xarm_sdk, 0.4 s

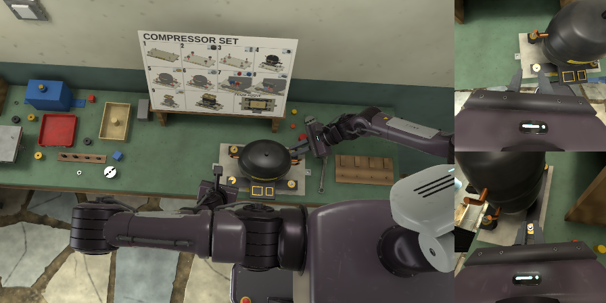R 432 71 59, -18 72 -67, 97 25 0, 12. L 291 305 130, 56 -10 -82, -17 -98 0, 32. Base. Camera -15 275 1339, 32 2 -95, 5 -100 0
right.set_servo_cartesian([432.4, 71.4, 58.6, 179.7, -47.9, 104.9])
right.set_gripper_position(91)
left.set_servo_cartesian([291.2, 304.6, 129.8, 179.7, -34.9, -9.8])
left.set_gripper_position(250)
base.move(0.0, 0.0, 0.0)

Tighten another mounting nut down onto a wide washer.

right.set_servo_cartesian([433.4, 73.1, 59.8, 179.9, -48.4, 87.1])
right.set_gripper_position(0)
left.set_servo_cartesian([291.7, 305.1, 129.6, 179.7, -34.9, -9.8])
base.move(-0.1, 0.1, 0.0)
